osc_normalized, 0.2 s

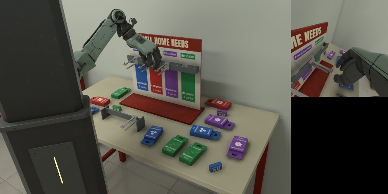R 304 -408 1059, 18 -16 -97, -73 -68 -2, 24, tips 19 35 148, 31 78 150, 8 77 149, -13 48 80. Base. Camera -857 -204 1522, 87 -12 -47, -18 -98 -9

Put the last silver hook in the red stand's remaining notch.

[-0.062, 0.133, -0.103, -0.009, 0.039, 0.034, 0.59, 0.000, 0.000, 0.000, 0.000, 0.000, 0.000, 0.000, 0.000, 0.000, 0.000, 0.000, 0.000, 0.000, 0.000, 0.000]
